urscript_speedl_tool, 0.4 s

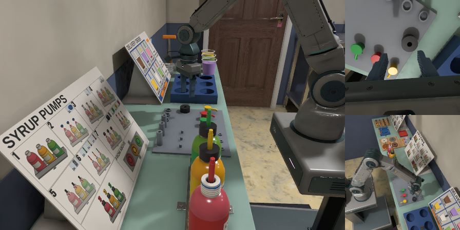R 59 362 928, 0 100 0, -46 0 89, 55. Camera 1265, 0 45 89, 100 0 0

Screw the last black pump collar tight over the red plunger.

speedl(in_tool([-0.017, 0.028, 0.104, 0.00, -0.01, -0.51]), a=5)
rq_move(127)
